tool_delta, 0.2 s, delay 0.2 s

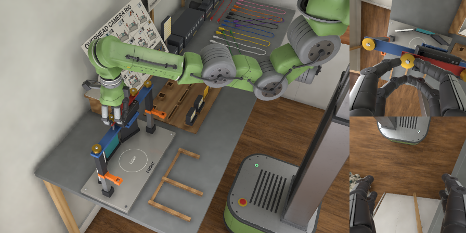R 624 1063 1324, 0 100 0, -96 0 26, 126, tips 18 -74 147, 18 74 147, -18 74 147, -18 -74 147. L -175 810 743, 0 100 0, 20 0 98, 21, tips 19 18 146, 18 -20 146, -18 -5 142, -18 5 142. Base. Camera 1133, 0 73 68, 100 0 0

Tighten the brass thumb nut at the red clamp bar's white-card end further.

R500500500m500500500r500500500 L500498498500500511485t500489496i500517494m500509496r500491495 B500500500
